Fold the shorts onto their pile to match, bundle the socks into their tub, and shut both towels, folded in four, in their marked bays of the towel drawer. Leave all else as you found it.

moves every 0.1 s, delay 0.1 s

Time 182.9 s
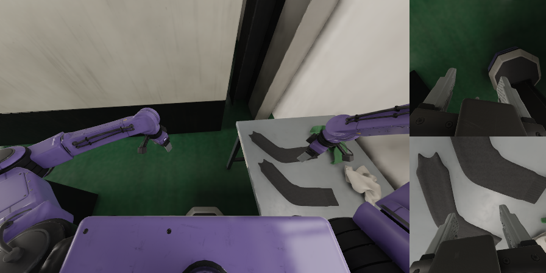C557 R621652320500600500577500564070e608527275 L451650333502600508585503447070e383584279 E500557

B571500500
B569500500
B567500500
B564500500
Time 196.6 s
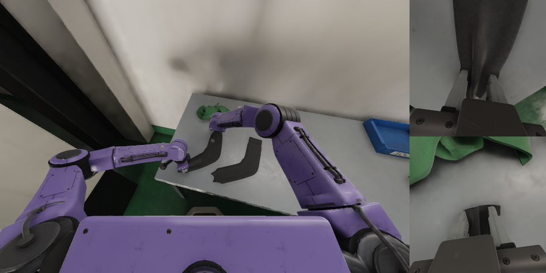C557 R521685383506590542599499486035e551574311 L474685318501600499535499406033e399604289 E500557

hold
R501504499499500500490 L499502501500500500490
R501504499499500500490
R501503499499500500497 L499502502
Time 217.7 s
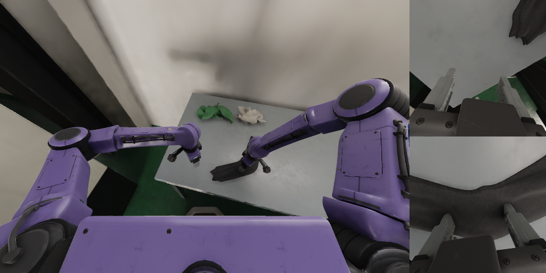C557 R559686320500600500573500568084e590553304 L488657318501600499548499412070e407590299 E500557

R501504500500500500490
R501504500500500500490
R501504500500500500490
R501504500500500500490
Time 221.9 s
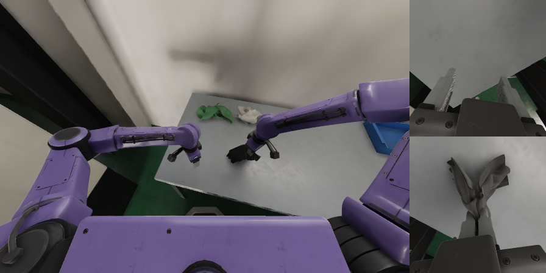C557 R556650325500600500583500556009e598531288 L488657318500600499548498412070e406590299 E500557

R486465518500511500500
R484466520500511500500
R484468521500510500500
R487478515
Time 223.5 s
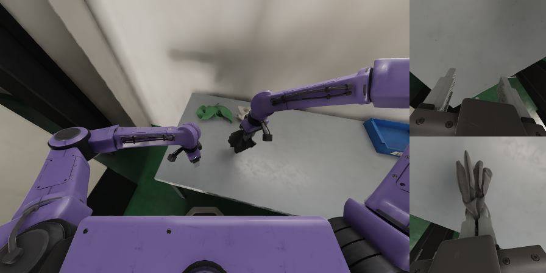C557 R549636334500600500591500542009e594526286 L488657318500600499548498412070e406590299 E500557

hold
hold
hold
hold
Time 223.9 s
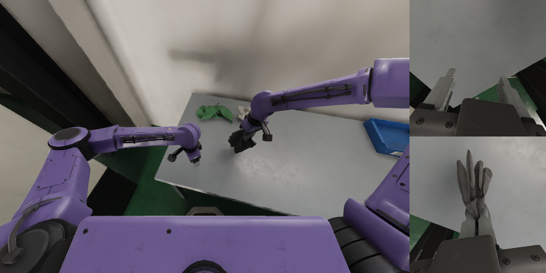C557 R549636334500600500591500542009e594526286 L488657318500600499548498412070e406590299 E500557

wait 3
R501501500499501501500
R505509498498502505500
R511518497496503510500
R515525496495504513500e538530498
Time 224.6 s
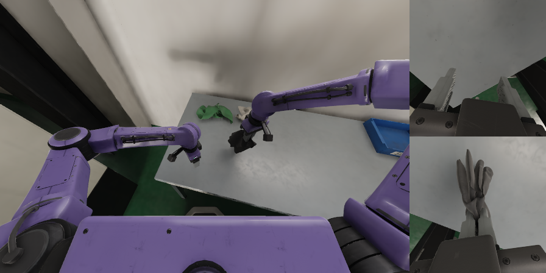C557 R551638334496600498591504541009e598529287 L488657318501600499548498412070e407590299 E500557

R518527495495504515500e541535496
R519525495495504513500
R521523494496503511500
R521521494497502509500
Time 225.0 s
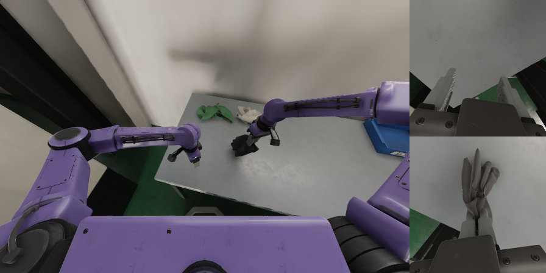C557 R556646332481598493591521537009e609540285 L487657318500600499548499412070e406590299 E500557

R522520494497501508500
R524520493497501507500
R526520493497501507500
R527519492497501507500
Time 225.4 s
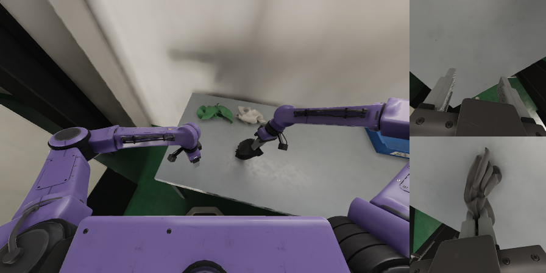C557 R564653330472595490589530535009e617547282 L488657318501600499548498412070e406590299 E500557

R527518493498501507500
R527517493498501506500
R527517493497502506500
R527518492497502506500e515523486
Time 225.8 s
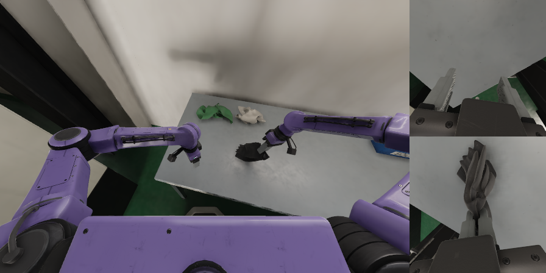C557 R573659328465593487587537533009e623554277 L488657318501600499548498412070e406590299 E500557

R527518493497501507500
R527518494498501507500
R527518494498500506500
R527519494498500506500
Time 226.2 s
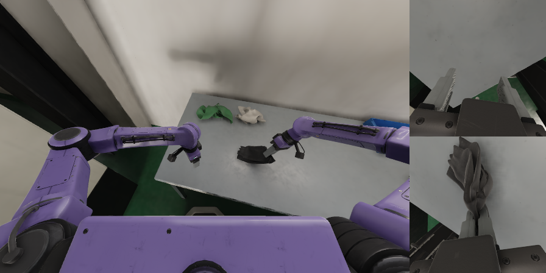C557 R582665326458589485584545531009e627561273 L488657318500600499548498412070e406590299 E500557

R526520494498500506500
R526519495498500506500
R526519495498500506500
R526518495498500506500
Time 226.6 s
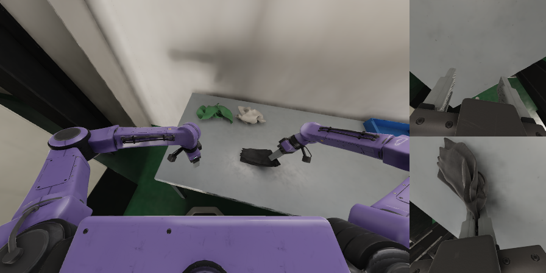C557 R591671324452586483581551530008e628567273 L488657318501600499548498412070e406590299 E500557

R526519494498501506500
R525519494498501506500
R525520494498500505500
R525520495498500505500
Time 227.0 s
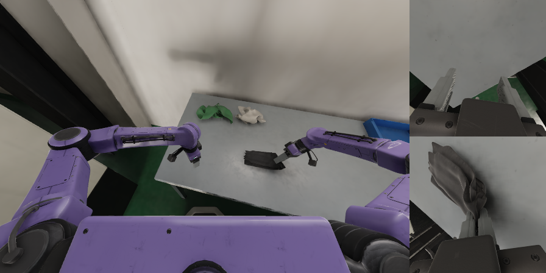C557 R600677322446582481577557528008e628572274 L488657318501600499548499412070e406590299 E500557

R524520495498500505500
R517514496499500504500
R509508497
hold
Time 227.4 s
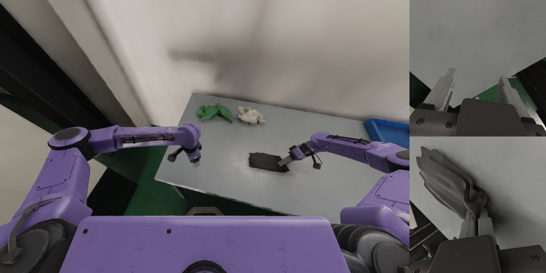C557 R606682321442579479574561528008e626578276 L488657318500600499548499412070e406590299 E500557

hold
hold
hold
R501499500499500500506
R501498500499500500520
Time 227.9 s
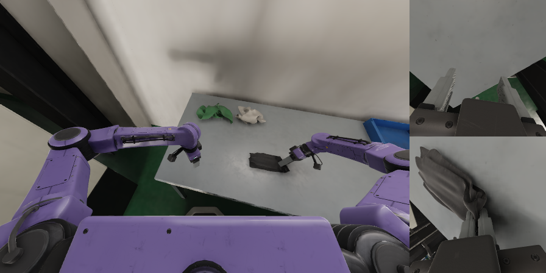C557 R606682321442579480574561528008e626578277 L488657318500600499548498412070e406590299 E500557

R501497500
R502496501500500500509
R504492502
R508490504500500500508
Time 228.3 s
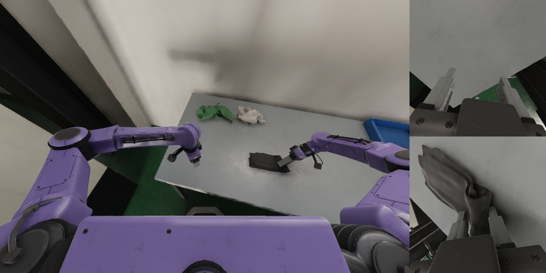C557 R607681321442579479574561527037e627577277 L488657318501600499548499412070e407590299 E500557

R513483505
R516477506500500500507
R515476505501501498500
R512478504500503496506
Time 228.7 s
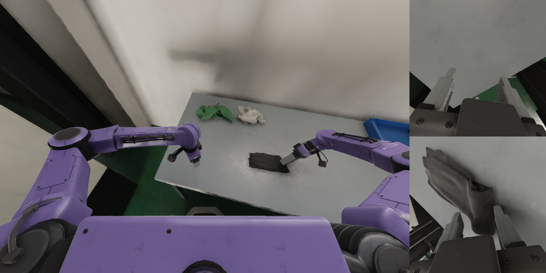C557 R611675323442579479574561527052e628575275 L488657318500600499548498412070e406590299 E500557

R508481501500507490500e511485478
R505482500500510486507
R502482498501512483500
R501483497501513481506
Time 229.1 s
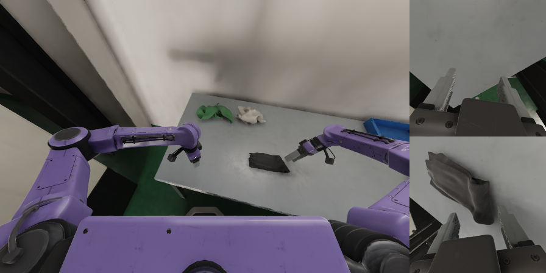C557 R613669323450585484583552521065e631569266 L488657318500600498548498412070e406590299 E500557

R499483495501513481500
R499483493501513481506
R498483491501513482500
R496483489501513481507e508540451
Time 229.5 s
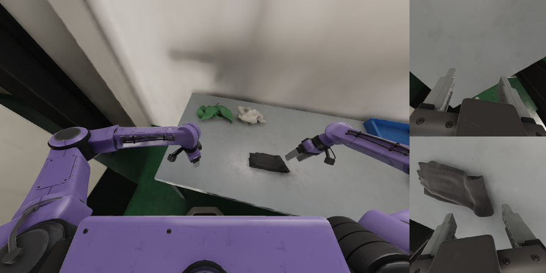C557 R614664322468594491594532508077e636569252 L488657318501600498548498412070e406590299 E500557

R494483488501513481500e502553455
R495484487501513481500e498547464
R498488491501510486500e497529478
Re498512490
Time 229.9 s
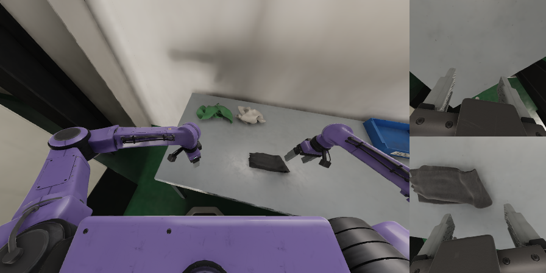C557 R612659318487599496599512494084e636584239 L488657318500600499548498412070e406590299 E500557

R502498498500502497500
hold
R501500499
hold
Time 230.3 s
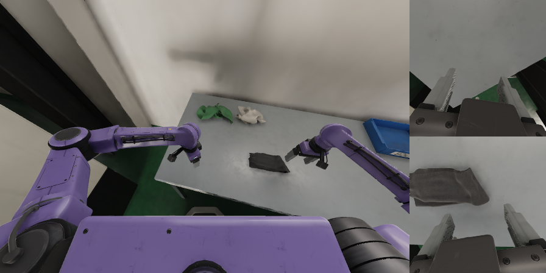C557 R612658317492600497599508491084e636586238 L488657318500600499548498412070e406590299 E500557

hold
R481506506500501498505
R465512512501503497500e503441546
R455518516501505495500e494424569
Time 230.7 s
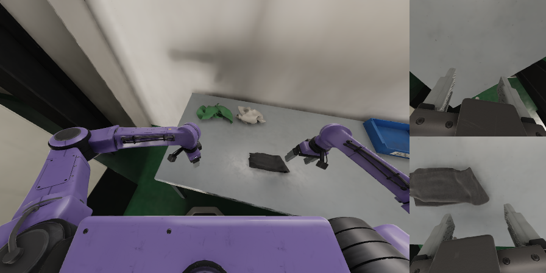C557 R609659318493600497599507491089e636578244 L488657318500600499548499412070e406590299 E500557

R454523516501505495500e483435575
R457527514502504496500e476459570
R463529512502504497500e476479558
R472533509
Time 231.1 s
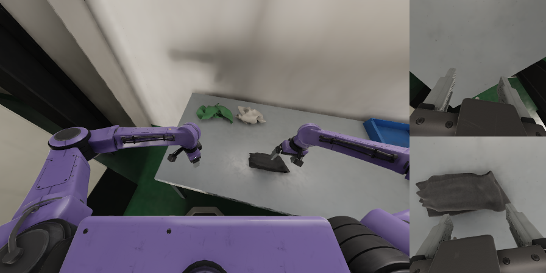C557 R596666323499600498599501485089e631560267 L488657318500600499548498412070e407590299 E500557

R480535508
R488534505501501500500
R493530503
R497526501
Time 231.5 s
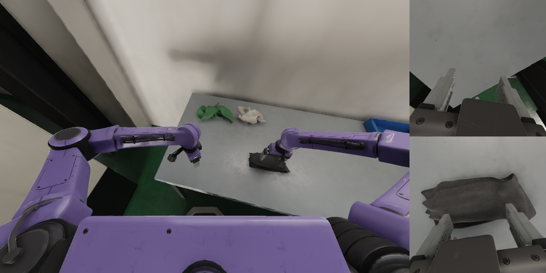C557 R589677325500600499598499483089e624562279 L488657318500600499548499412070e406590299 E500557

R498522500
R499517499
R499512499
R499507499
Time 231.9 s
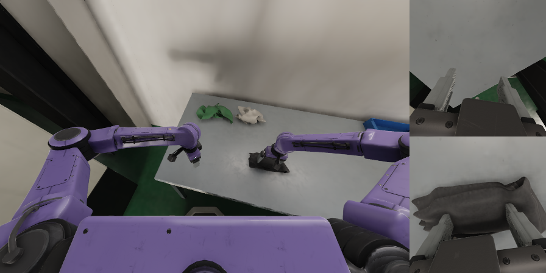C557 R589684326500600499598500483089e622564282 L488657318500600499548499412070e406590299 E500557

R499505499
hold
hold
hold
hold
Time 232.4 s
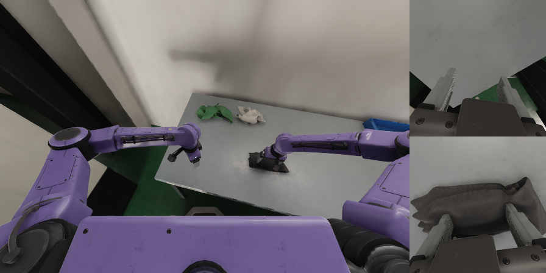C557 R589685326500600500598500483089e622564283 L488657318501600499548499412070e406590299 E500557

hold
R500505500500500500490
R500505500500500500490e502505498
R500505499500500500490e502505498
R501505499499500500490e501503499
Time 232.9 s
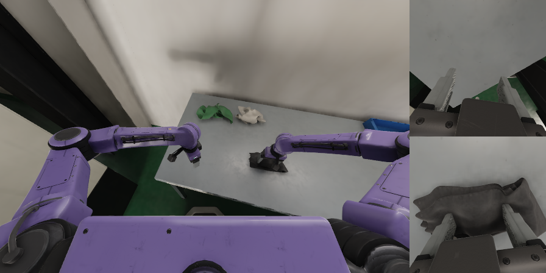C557 R589684326500600500598500483072e623565282 L488657318501600499548498412070e407590299 E500557

R502505499499500500490
hold
R502505499499500500497
hold
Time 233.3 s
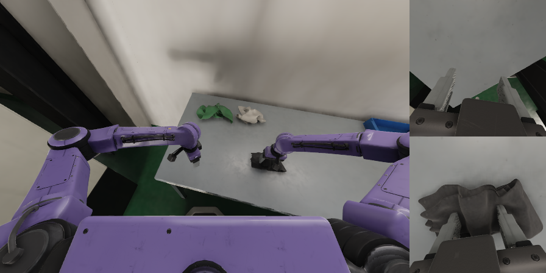C557 R589684326500600500598500483059e623564282 L488656318501600499548499412070e407590299 E500557

hold
hold
R501505499500500500490
R501505499500500500490
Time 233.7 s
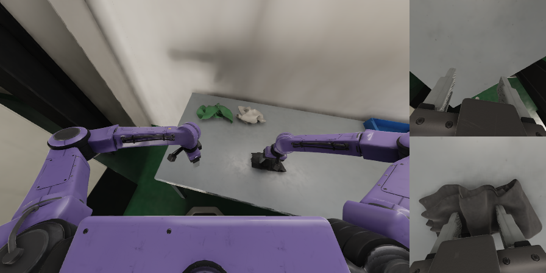C557 R588684326500600500598500483050e623564282 L488656318501600499548499412070e407590299 E500557

R501505499500500500490
R501505499499500500490
R502505499499500500490
hold
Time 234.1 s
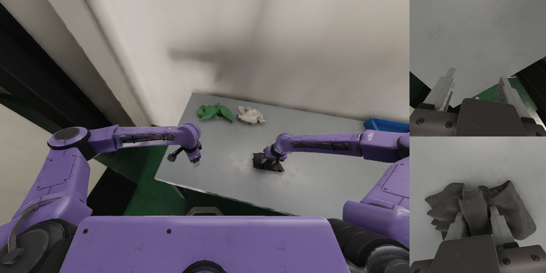C557 R588684326500600500598500483031e623564282 L488656318501600499548499412070e407590299 E500557

hold
hold
R501505499500500499490
R501505499500500499490
R501505499500500500490
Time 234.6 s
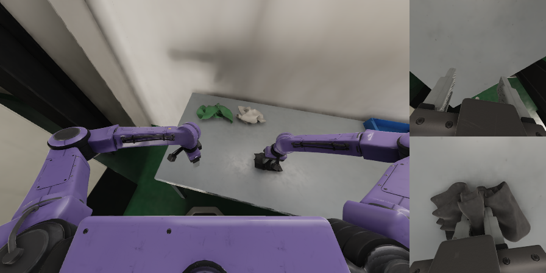C557 R588684326500600500598500483023e623564282 L488656318501600499548499412070e407590299 E500557

R501505499499500500490
R501505499499500500492
R501505499499500500492
R501505499499500500493
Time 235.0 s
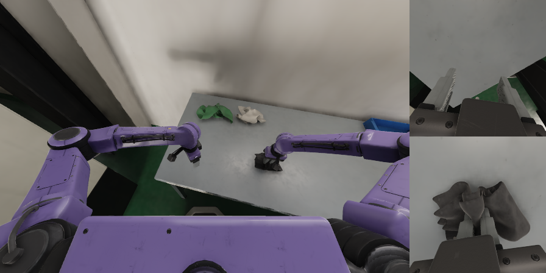C557 R588684326500600500598500483013e622564282 L488656318501600499548499412070e407590299 E500557

R501505499500500500493
R501505499500500500493
hold
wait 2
R502491500 L492498506500493500500
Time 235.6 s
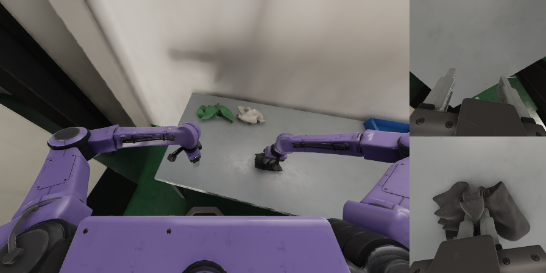C557 R589684326500600501598500483013e623564282 L488656318501600499548499412070e407590299 E500557

R502477501 L483496510500486500500
R501465502e510485482 L474495514500480500500
R499459502e510484480 L469495515500478500500
R498458501e510486479 L467495516500478500500
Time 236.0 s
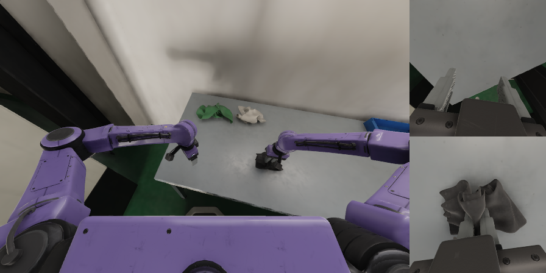C557 R589677326499600500598501482013e625560276 L482655321501600499561499421070e401587296 E500557

R499460501501500499500 L466495517501478499500
R499461504503500499500 L465494518503479499500
R499462507504500498500 L464494518505479499500e474494479
R497461510506499498500e505490484 L462494518507479499500e474495477
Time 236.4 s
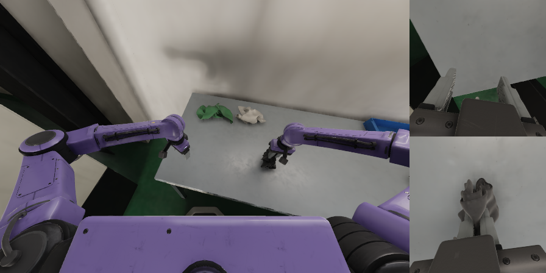C557 R588664327500600503598500482013e628556269 L470654327502600501579499439070e393585291 E500557

R495461513506500498500e504491487 L459494517507479498500e473496474
R494461517507500498500 L456495518507479498500e474494473
R495462520507500499500 L454495519507479498500e475493472
R495463522507500499500 L453495520507479498500e478495472
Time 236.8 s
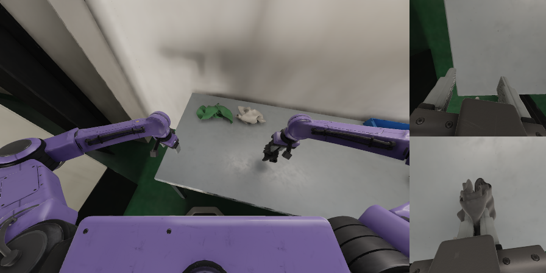C557 R587651332502599510598500482013e629554266 L457652332503600509591501459070e385583282 E500557

R495466521506500499500 L454495519507480499500
R496475515 L467496512505485499500
R498487508502500499500 L481498506
hold
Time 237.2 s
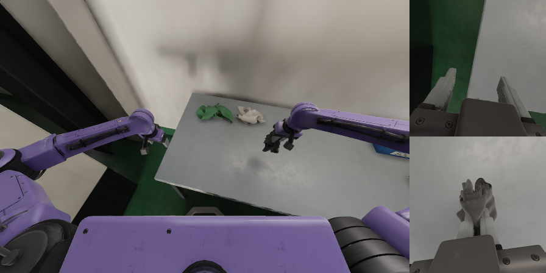C557 R586641338503599516598500482013e629550265 L443650338502599516598502479070e380582275 E500557

hold
hold
hold
hold
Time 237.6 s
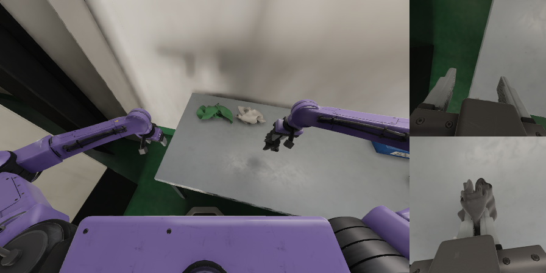C557 R585640338503599516598500482013e628550265 L442650338502599517598502481070e379582274 E500557

B500500499
B500500497
B500500492
B500500485
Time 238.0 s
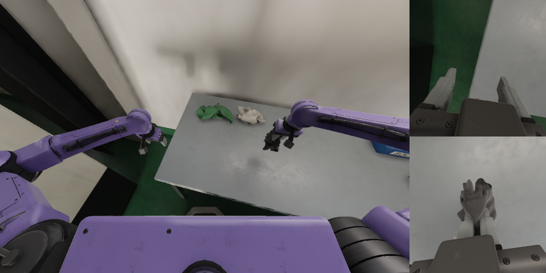C557 R585640338503599516598500482013e629550265 L442650338502599517598502481070e380582275 E500557

B500500478
L501500500 B500500472
R501499499 B500500467
B500500461
